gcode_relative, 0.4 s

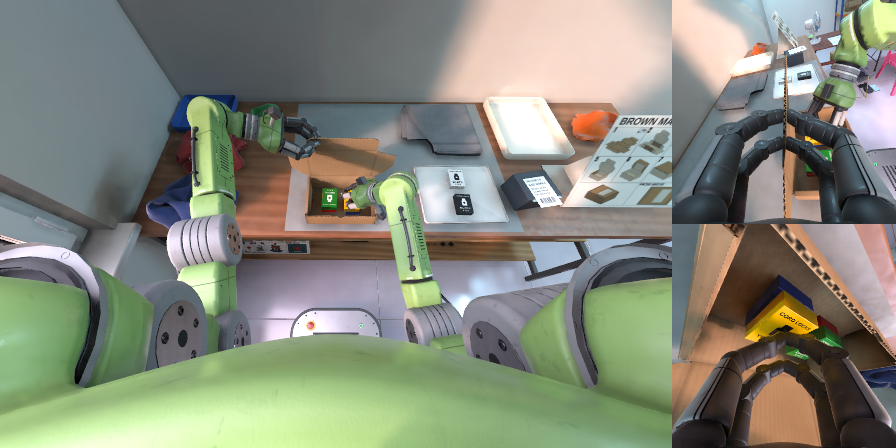R 521 -45 68, 46 41 -78, -67 75 0, 0, tips 19 -3 145, 18 6 146, -18 3 146, -18 -6 146. L 572 60 249, 11 -91 -41, -97 0 -26, 0, tips 18 7 143, 18 -5 143, -18 -6 144, -18 6 144. Base. Head 0 64. Camera 93 0 723, 44 0 -90, 0 -100 0

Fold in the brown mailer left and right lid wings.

T1 G91 G1 X0.0 Y0.0 Z0.0 A0.0 B0.0 C0.0 S0.2
T2 G91 G1 X-7.5 Y0.0 Z-3.3 A0.0 B-14.1 C0.3 S0.0
